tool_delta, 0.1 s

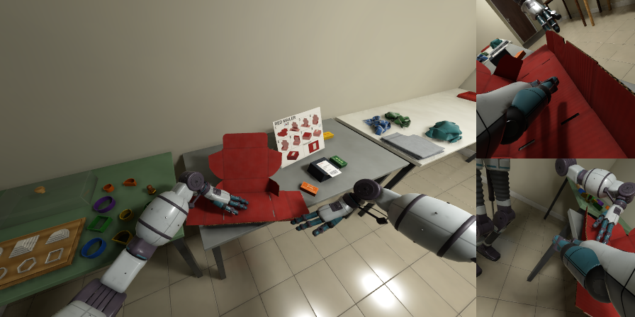R 379 713 331, 0 100 0, -100 0 -6, 35, tips 72 128 92, 38 177 119, 7 189 126. L -84 744 430, -1 100 2, -100 -1 -10, 35, tips 72 -128 91, 38 -178 119, 6 -190 125. Base. Head 0 42. Camera 1514, 0 67 74, 100 0 0

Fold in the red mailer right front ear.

R486502494500500500501t500500500i500501499m499500500 L501503507493501500485t500500500i500500500m500513513 B500500500
